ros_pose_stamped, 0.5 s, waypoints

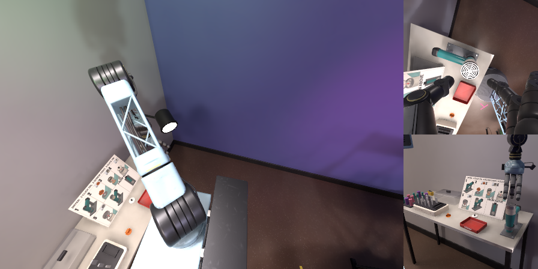R 484 -487 286, 0 0 -100, -98 -22 0, 74, tips 0 -50 176, 30 123 158, 0 47 178, -30 123 158. Camera -43 125 1235, 15 -67 -73, -98 -21 0
pose: {position: {x: 0.4844, y: -0.4870, z: 0.2858}, orientation: {x: -0.781, y: 0.624, z: 0.003, w: 0.000}}
gripper: {position: 0.0735}
thumb: {thumb_x: 0.0000, thumb_y: -0.0495, thumb_z: 0.1760}
index: {index_x: 0.0303, index_y: 0.1233, index_z: 0.1584}
middle: {middle_x: 0.0000, middle_y: 0.0473, middle_z: 0.1782}
ring: {ring_x: -0.0303, ring_y: 0.1233, ring_z: 0.1583}

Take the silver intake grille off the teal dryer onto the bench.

pose: {position: {x: 0.4866, y: -0.4862, z: 0.2060}, orientation: {x: -0.781, y: 0.624, z: 0.003, w: 0.000}}
gripper: {position: 0.0744}
thumb: {thumb_x: 0.0000, thumb_y: -0.0488, thumb_z: 0.1750}
index: {index_x: 0.0303, index_y: 0.1259, index_z: 0.1565}
middle: {middle_x: 0.0000, middle_y: 0.0465, middle_z: 0.1772}
ring: {ring_x: -0.0303, ring_y: 0.1259, ring_z: 0.1565}
